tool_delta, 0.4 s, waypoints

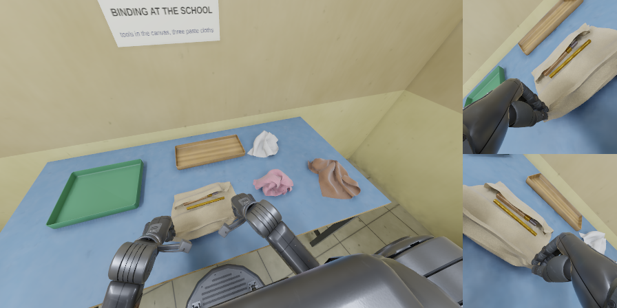R 28 601 251, 0 100 0, -39 0 92, 0, tips 16 40 126, 23 53 126, 4 51 126, -13 47 121, -27 48 109. L -212 598 175, -1 100 2, 17 2 -98, 0, tips 15 -40 126, 23 -50 126, 3 -49 126, -13 -47 122, -28 -49 109. Base. Camera 663, 0 72 69, 100 0 0

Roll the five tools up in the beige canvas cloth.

R496513481502500500500t501519493i497487495m501495498r500500500l500501500 L499490476496500501500t501480493i497510496m501505497r500500500l500500500
